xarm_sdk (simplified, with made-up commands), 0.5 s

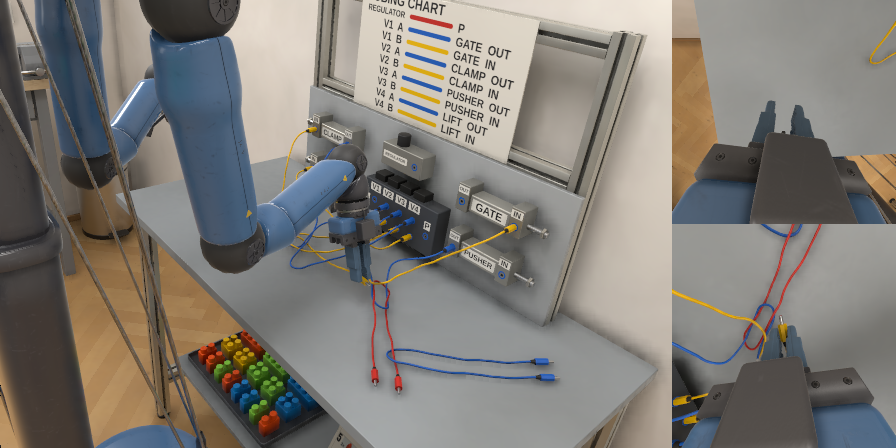R 443 -182 73, -3 -34 -94, -100 8 0, 12. L 386 381 128, 34 -7 -94, -19 -98 0, 25. Base. Camera -245 -858 702, 59 65 -48, 77 -64 8
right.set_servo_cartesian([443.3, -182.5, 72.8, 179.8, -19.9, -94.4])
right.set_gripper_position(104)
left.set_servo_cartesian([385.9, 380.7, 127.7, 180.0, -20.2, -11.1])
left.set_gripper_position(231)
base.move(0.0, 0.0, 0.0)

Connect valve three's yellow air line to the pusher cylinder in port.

right.set_servo_cartesian([441.5, -281.8, 100.3, 184.6, -15.3, -48.4])
right.set_gripper_position(4)
left.set_servo_cartesian([385.5, 380.4, 128.0, 180.0, -20.2, -11.1])
base.move(-0.1, 0.0, 0.0)
